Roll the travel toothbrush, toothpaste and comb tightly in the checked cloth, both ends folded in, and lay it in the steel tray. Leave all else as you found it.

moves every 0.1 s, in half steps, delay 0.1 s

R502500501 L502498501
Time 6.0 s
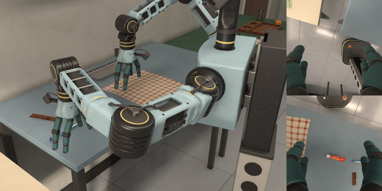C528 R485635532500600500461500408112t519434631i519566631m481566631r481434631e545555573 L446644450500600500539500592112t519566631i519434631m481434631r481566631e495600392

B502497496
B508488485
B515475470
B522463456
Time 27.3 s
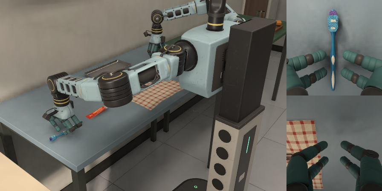C528 R518661667500600500564500577024t519480631i519520631m481520631r481480631e593589661 L423682508500600500418500557026t519521609i519480609m481479609r481520608e480609460

L502502499498502501500
hold
hold
L504500499500500500500r500501501
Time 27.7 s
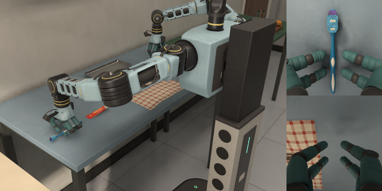C528 R518661667500600500564500577024t519480631i519520631m481520631r481480631e593589661 L423683508500600500418500558025t519521609i519480609m481479609r481520608e480609460

hold
hold
Lt500495500i500505500m500504500r500496500
hold
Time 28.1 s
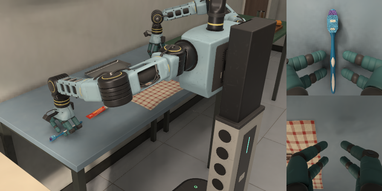C528 R518661667500600499564500577024t519480631i519520631m481520631r481480631e593589661 L423683508500600500418500558025t519521609i519480609m481479609r481520609e480609460

Lt500495500m500505500r500495500
Lt500495501i500505501m500504501r500496501
L502500499t500495501m500504501r500496501
Lt500495500i500505500m500504500r500496500
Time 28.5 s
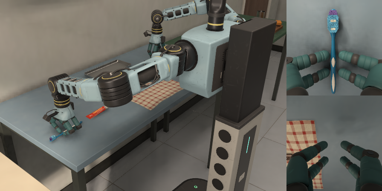C528 R518661667500600500564500577024t519480631i519520631m481520631r481480631e593589661 L423683508500600500418500558012t519514609i519486609m481485609r481515609e480609460

Lt500495500i500505500m500505500r500495500
Lt500495500i500505500m500505500r500495500
Lt500497500i500502500m500505500r500496500
Lt500500499i500501499m500501499r500500499
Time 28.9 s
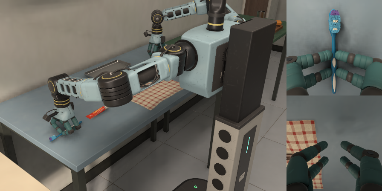C528 R518661667500600499564500577024t519480631i519520631m481520631r481480631e593589661 L423683508500600499418500558002t519508609i519490609m481489609r481510609e480609460

Lt500499498i500504497m500503498r500498498
Lt500497497i500505496m500504496r500496496
Lt500497498m500503497r500496497
Lt500498499i500503498m500502498r500497498
Lm500502499
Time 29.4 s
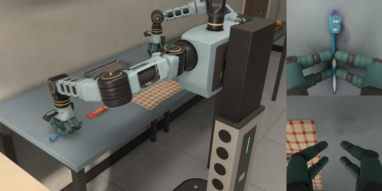C528 R518661667501600500564500577024t519480631i519520631m481520631r481480631e593589661 L423684508500600500418500558001t519508608i519491608m481490608r481510608e480609460

hold
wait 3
L505498503
hold
hold
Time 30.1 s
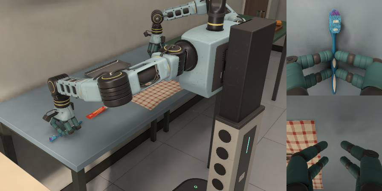C528 R518661667500600500564500577024t519480631i519520631m481520631r481480631e593589661 L423684508500600500418500558001t519508608i519491608m481490608r481510608e480609460

hold
hold
L502492499
L502484499
L502478501r500498499
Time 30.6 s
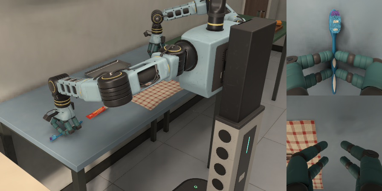C528 R518661667500600500564500577024t519480631i519520631m481520631r481480631e593589661 L424683508500600499418500558001t519508608i519491608m481490608r481510608e480609460

L502472501t500498499m500503499r500498500
L502460501i500503499m500503499r500497499
L505446503
L516440518
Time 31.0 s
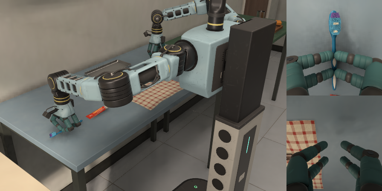C528 R518661667501600500564500577024t519480631i519520631m481520631r481480631e593589661 L424680509500600500418500558000t519507608i519492608m481492607r481508607e481609459

L530444539
L550462567500502500500m500503498
L569480591
L582492608
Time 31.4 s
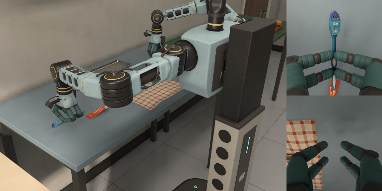C528 R518661667501600500564500577024t519480631i519520631m481520631r481480631e593589661 L427671513500600500418500558000t519507608i519492608m481492608r481508607e481608459

L588500615499504498500
L589502618
L589502618502504499500
L589502618e446488567
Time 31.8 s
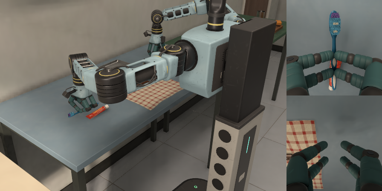C528 R518661667501600500564500577024t519480631i519520631m481520631r481480631e593589661 L440670531500600499419500559000t519507608i519492608m481492608r481508607e476608464

Re496494499 L591502618502502499500e443484580
L591502618501504498500e443480595
L589502618
L589502618502504499500
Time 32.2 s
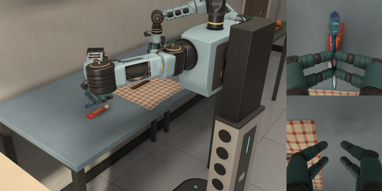C528 R518661667500600500564500577024t519480631i519520631m481520631r481480631e592588661 L454671550500600499420500560000t519507608i519492608m481492608r481508607e467606476

L589502618
L591502618502504499500
L591502618e473488640
L591502618
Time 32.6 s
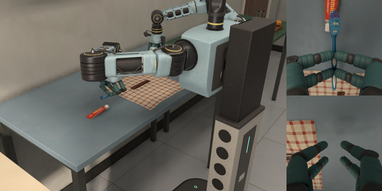C528 R518661667500600500564500577024t519480631i519520631m481520631r481480631e593588661 L467671569499600499421500562000t519507608i519492608m481492608r481508607e459604494

L589502618502502499500t500498499i500502499m500503497r500497497
L589504618502502499500
L589502618502504499500
L589502618e530502639
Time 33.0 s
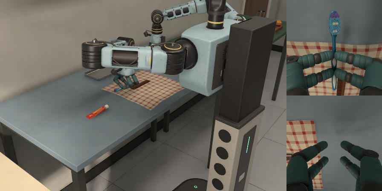C528 R518661667500600500564500577024t519480631i519520631m481520631r481480631e592588661 L481672587500600498422501563000t519507608i519492608m481492607r481508607e457602517

L589502616
L579502603504502499500t500498499i500504498m500502499r500498500
L565500584
L542500553504502499500
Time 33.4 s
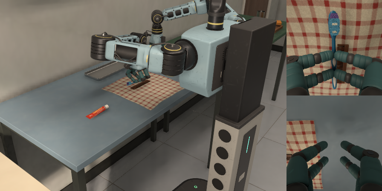C528 R518661667500600499564500577024t519480631i519520631m481520631r481480631e593588661 L494672606500600498423501564000t519507608i519492609m481493606r481506606e463603538

Lt500497498i500504497m500502500
Li500503498
Lr500498499
Li500503498
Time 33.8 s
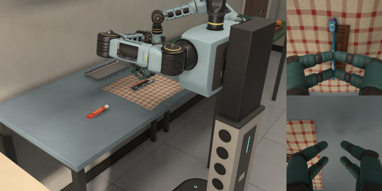C528 R518661667500600499564500577024t519480631i519520631m481520631r481480631e593588661 L499672612500600499424501565000t519506608i519494608m481493607r481506607e466604545

Lm500502499r500498499
hold
Lt500499500i500501500m500501500r500500501
L499500496m500500501
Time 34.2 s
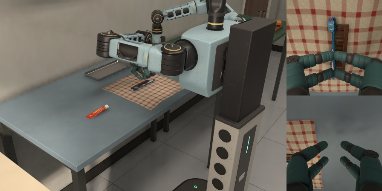C528 R518661667500600499564500577024t519480631i519520631m481520631r481480631e593588661 L499672613500600500424501565000t519506608i519494608m481493607r481506607e466604545

Lm500501500
hold
Lm500501499
hold
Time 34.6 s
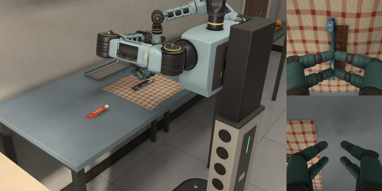C528 R518661667500600499564500577024t519480631i519520631m481520631r481480631e593588661 L499673612500600500424500565000t519506609i519493609m481493608r481507608e466604545

hold
hold
hold
hold
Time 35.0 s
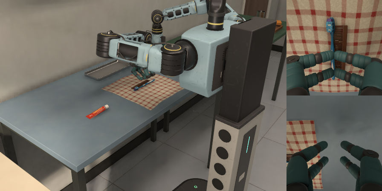C528 R518661667500600499564500577024t519480631i519520631m481520631r481480631e593588661 L499673612500600500424500565000t519506609i519493609m481493608r481507608e466604545

hold
hold
hold
hold
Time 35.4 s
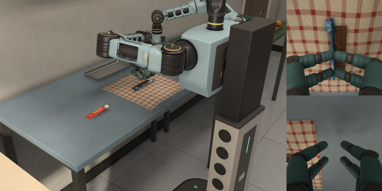C528 R518661667500600499564500577024t519480631i519520631m481520631r481480631e593588661 L499673612500600500424500565000t519506609i519493609m481493608r481507608e466604545

Li500501499
hold
hold
hold
hold
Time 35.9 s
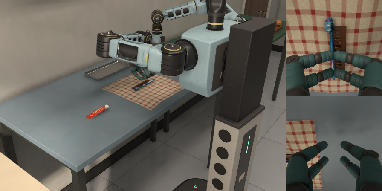C528 R518661667500600499564500577024t519480631i519520631m481520631r481480631e593588661 L499673612500600500424500565000t519506609i519493609m481493608r481507608e466604545

hold
hold
hold
hold
hold
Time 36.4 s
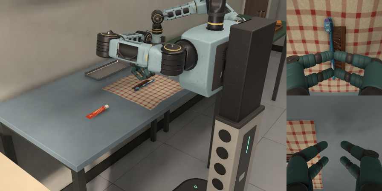C528 R518661667500600499564500577024t519480631i519520631m481520631r481480631e593588661 L499673612500600500424500565000t519506608i519493609m481493608r481507608e466604545

hold
hold
hold
hold
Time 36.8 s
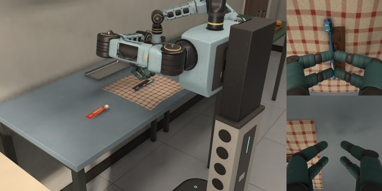C528 R518661667500600499564500577024t519480631i519520631m481520631r481480631e593588661 L499673612500600500424500565000t519506608i519493609m481493608r481507608e466604545

hold
hold
Li500502499
hold
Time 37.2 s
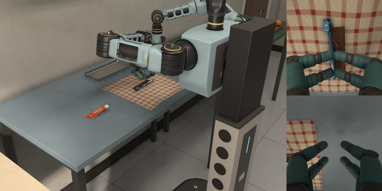C528 R518661667500600499564500577024t519480631i519520631m481520631r481480631e593588661 L499673612500600500424500565000t519506608i519493609m481493608r481507608e466604545

hold
hold
hold
hold
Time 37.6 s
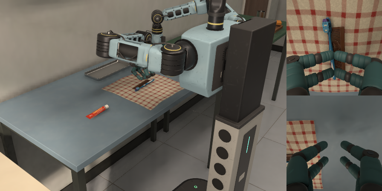C528 R518661667500600499564500577024t519480631i519520631m481520631r481480631e593588661 L499673612500600500424500565000t519506609i519493608m481493608r481507608e466604545

hold
hold
hold
hold
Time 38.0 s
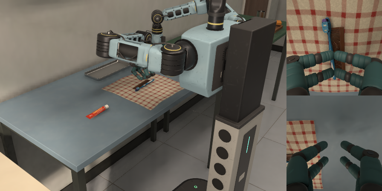C528 R518661667500600499564500577024t519480631i519520631m481520631r481480631e593588661 L499673612500600500424500565000t519506609i519493608m481493608r481507608e466604545

hold
hold
hold
Li500501499
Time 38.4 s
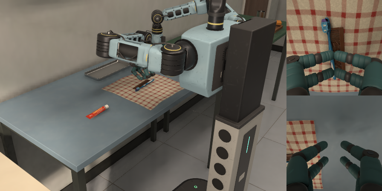C528 R518661667500600499564500577024t519480631i519520631m481520631r481480631e593588661 L499673612500600500424500565000t519506609i519493608m481493608r481507608e466604545

hold
hold
hold
Rt500498500i500502500m500502500r500498500 L484498473
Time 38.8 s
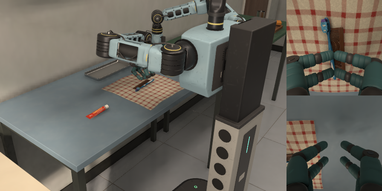C528 R518661667500600499564500577024t519480631i519520631m481520631r481480631e593588661 L499673612500600500424500565000t519506608i519493608m481493608r481507608e466604545

R498500494t500490500i500510500m500510500r500490500 L465496448500502500500t500502500i500499500m500498500r500502500
R485504475 L441494417t500511502i500490502m500490502r500510502
R465512450 L428492398500504500500t500517502i500483502m500483502r500517502
R445520422 L418492386500504500500t500517502i500483502m500483502r500517502
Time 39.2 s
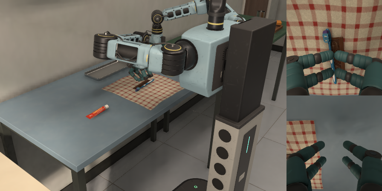C528 R518661667500600499564500576038t519472631i519527632m481527632r481473631e592588661 L495672606500600500424500565003t519509609i519491609m481490609r481510609e463603538

R431526403 L415490381
R422530393 L414490379498504501500
R419530388501500502500 L414490379498504501500
R418532386e406514452 L416492378498504501500
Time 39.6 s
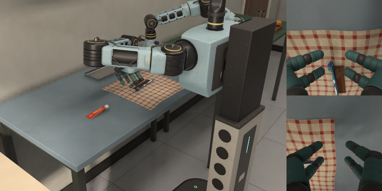C528 R508665654501600500564500576044t519470631i519530631m481530631r481470631e582590657 L482671589500600501425499567035t519526611i519475611m481474611r481526611e457603517

R421532387 L416492378498504501500
R430532399 L416492378498504501500
R445530416 L414492379498506501500
R467532443 L414490379
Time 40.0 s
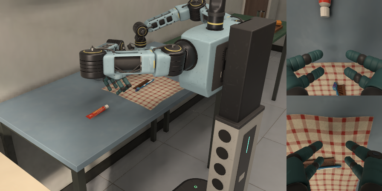C528 R495670636501600500564499576044t519470631i519530631m481530631r481470631e567592649 L468670569500600501427499568036t519526611i519474611m481474611r481526611e459604494

R486534466 L418490384498504501500
R503530481 L428490398
R511522489501502502500 L441494417496502501500
R516512489 L462496444
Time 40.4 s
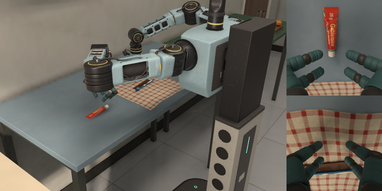C528 R491675629501600500564500577044t519470631i519530631m481530631r481470631e561596645 L456669553500600501429499570036t519526611i519474611m481474611r481526611e467605475

R518506489 L481498470498502501500
R517502487
R517500487
R514498490
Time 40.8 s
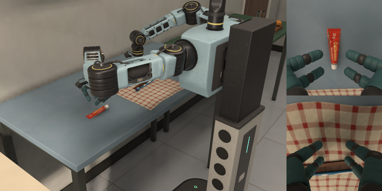C528 R493677626500600500565500576044t519470631i519530631m481530631r481470631e562595646 L449668544501600500429500571036t519526611i519474611m481474611r481526611e470606471

hold
hold
hold
hold
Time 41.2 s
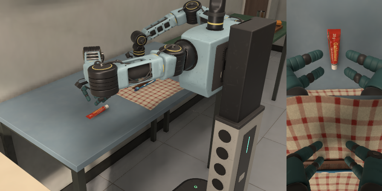C528 R494677625500600500565500576044t519470631i519530631m481530631r481470631e563595647 L449668544500600500430500571036t519526611i519474611m481474611r481526611e470606471

hold
hold
L504496501
hold
hold
L504498501
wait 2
R501476502t500510500i500494500m500494500r500506500 L505520503501498502500
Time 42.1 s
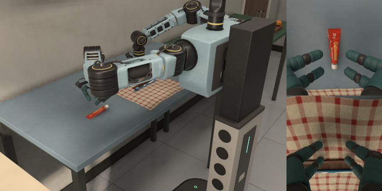C528 R494677625500600500565500576044t519470631i519530631m481530631r481470631e563595647 L450668544500600500430500571036t519526611i519474611m481474611r481526611e470606471

R500452508 L506542507
R510434528t500505500i500494500m500494500 L508558506499496502500
R525434553t500503500i500494500m500494500r500506500 L508560506
R545446581t500503500i500495499m500495499r500505499 L505554503
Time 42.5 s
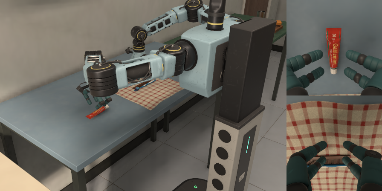C528 R494670627500600500565500576030t519478631i519524631m481524631r481475631e564592647 L450674545500600500429500570037t519526611i519474611m481474611r481526611e469607472

R560458602t500512496i500484494m500484494r500517494 L505546503
R571468613t500504499i500493498m500493498r500507498e578484543 L504536501
R575472618t500497501i500502501m500502501r500499501 L504528499
R575472620 L502518499
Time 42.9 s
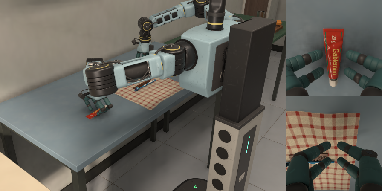C528 R503664643499600500565500576012t519485629i519514629m481514629r481486629e575589654 L450682546499600499428500570037t519526611i519474611m481474611r481526611e468608474

R574474616
R564478605 L502506499
R552484583
R533488553
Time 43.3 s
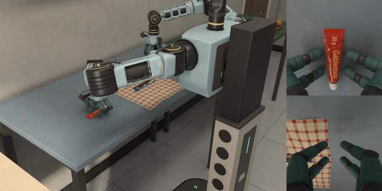C528 R514660661499600500565501576023t519480631i519520631m481520631r481481631e588588659 L451683546499600500428499570036t519526611i519474610m481474610r481526610e468608474

hold
R507496510 Lm500499501
Lr500501501
hold
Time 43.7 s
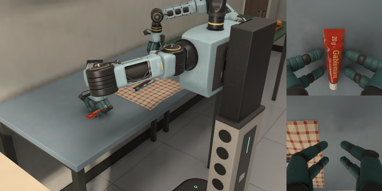C528 R517659666500600500565500576023t519480631i519520631m481520631r481481631e592588660 L450683546499600500428499570036t519526611i519474610m481474610r481526610e468608474

hold
hold
Li500499501
R498500499 Lm500498502
hold
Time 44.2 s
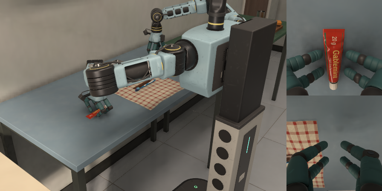C528 R517659666500600500565500576023t519480631i519520631m481520631r481481631e592588660 L450683546499600500428499570036t519526611i519474610m481474610r481526610e468608474

hold
Lt500501500
hold
hold
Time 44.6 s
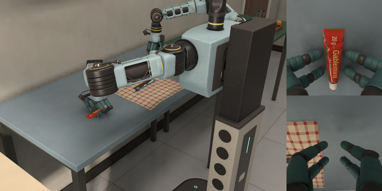C528 R517659666500600500565500576023t519480631i519520631m481520631r481481631e592588660 L450683546499600500428500570036t519526611i519474611m481474610r481526610e468608474

hold
Lr500502501
Lt500500499i500499500m500499501r500501501
L502504499t500497499i500503499m500503499r500497499
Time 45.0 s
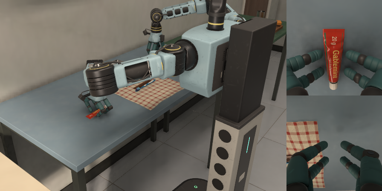C528 R517659666500600500565500576023t519480631i519520631m481520631r481481631e592588660 L450683546499600500428500570036t519526610i519474610m481474610r481526610e468608474

L502502499t500496499m500504499
L502502499500500500500t500496499i500504499r500496499
Lt500494500i500504500m500505500r500496500
Lt500495500i500505500m500505500r500495500
Lt500495500i500505500m500505500r500495500
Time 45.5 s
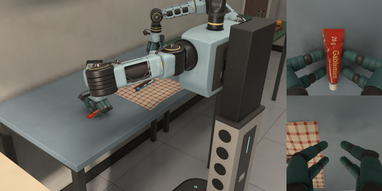C528 R517659666500600500565500576023t519480631i519520631m481520631r481481631e592588660 L450683546500600500428500570028t519521609i519477609m481478609r481522609e468608474

Lt500500499i500500499m500505500r500495500
Li500499500m500499500r500495500
Lt500498499i500503499m500502499r500499499
Lt500496498i500506497m500504497r500497497
Lt500495498i500507497m500506497r500496497
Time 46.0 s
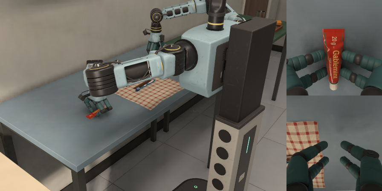C528 R517659666500600500565500576023t519480631i519520631m481520631r481481631e592588660 L450683546500600500428500570023t519518609i519479609m481481609r481518609e468608474

Lr500495497
Lt500497499i500505498
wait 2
L502492499
L502484499
L502478499
L502474499
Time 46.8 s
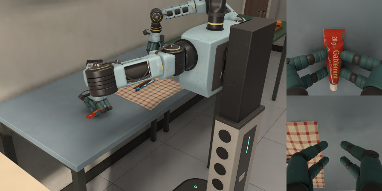C528 R517659666500600500565500576023t519480631i519520631m481520631r481481631e592588660 L450682546499600500428500570019t519517608i519482608m481482609r481518609e468608473

L502464499
L504454501
L509444510
Re498504501 L520442526e490484515
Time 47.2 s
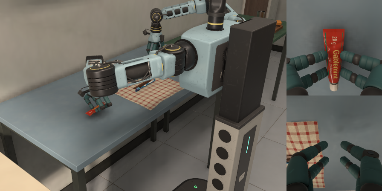C528 R517659666500600500565500576023t519480631i519520631m481520631r481481631e592588660 L450677546499600500428500570019t519517608i519482608m481482609r481518609e469608472

Re493496498 L538456554500498500500e474482542
L558476581e460482571
L572492600e453480592
L580498608500498500500
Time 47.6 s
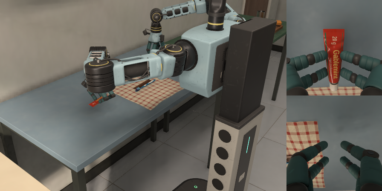C528 R517659666500600500565500576023t519480631i519520631m481520631r481481631e592588660 L455670552499600500428499569019t519517608i519482608m481482609r481518609e466605477

L581502612500496500500
L583502612
L584504614
L584502614502498499500
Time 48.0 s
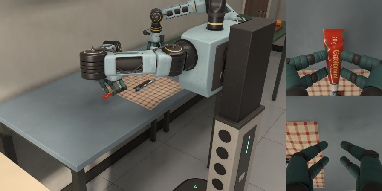C528 R517659666500600500565500576023t519480631i519520631m481520631r481481631e592587660 L467670570499600499427500568019t519517608i519482608m481482609r481518609e459603495

L584504614
L584504614504496499500e506500633
L584502614i500503499m500505497e519498636
L584502614504496499500
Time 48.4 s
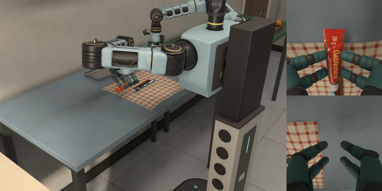C528 R517659666500600500565500576023t519480631i519520631m481520631r481481631e592587660 L480671588499600499426500567019t519517608i519482608m481482609r481518609e457602517

L581502612502496499500
L579502611
L571502597
L559502577
